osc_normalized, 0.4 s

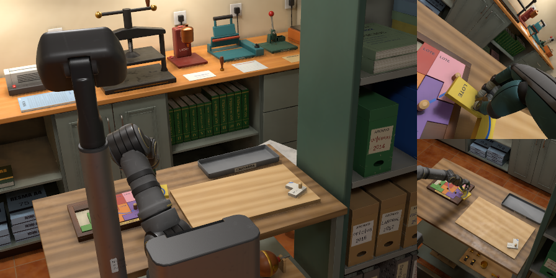R 597 -107 942, -2 -2 -100, 92 -38 -1, 7, tips 13 29 104, 18 48 105, 3 48 105. Base. Camera -916 285 1851, 84 -33 -44, -39 -92 -5

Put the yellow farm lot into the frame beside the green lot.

[0.010, 0.188, 0.002, -0.009, 0.001, 0.421, 1.00, 0.000, 0.000, 0.000, 0.000, 0.000, 0.000, 0.000, 0.000, 0.000, 0.000, 0.000, 0.000]
